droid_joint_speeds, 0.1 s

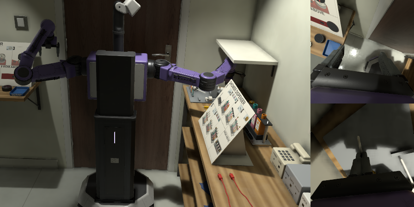R joints 96 125 90 95 -67 -91 -76, 263 -726 57, 27 -17 -95, -92 25 -31, 4. L joints 106 123 126 138 -20 -138 -101, 257 449 252, 41 14 -90, 20 -98 -7, 94. Torso joints 626. Base. Camera -1715 -136 828, 91 -5 -41, -3 -100 5

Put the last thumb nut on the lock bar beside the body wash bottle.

[0.00, 0.00, 0.01, 0.00, 0.01, -0.01, 0.00, 1.00, 0.00, 0.00, 0.00, 0.00, 0.00, 0.00, 0.00, 0.00, 0.000, 0.000, 0.000, 0.00]
